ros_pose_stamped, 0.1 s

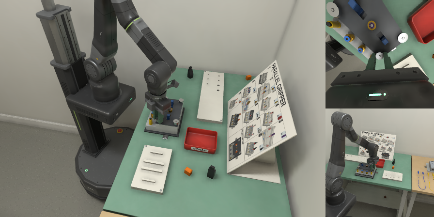R 445 -127 77, 0 0 -100, 93 -38 0, 22. Base. Camera 774 -734 774, -33 65 -68, 89 45 -1
pose: {position: {x: 0.4448, y: -0.1274, z: 0.0771}, orientation: {x: -0.830, y: -0.558, z: 0.001, w: 0.000}}
gripper: {position: 0.0219}
base: {forward: 0.0000, left: 0.0000, turn_left: 0.000}

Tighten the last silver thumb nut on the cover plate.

pose: {position: {x: 0.4455, y: -0.1258, z: 0.0765}, orientation: {x: -0.884, y: -0.468, z: 0.000, w: 0.005}}
gripper: {position: 0.0000}
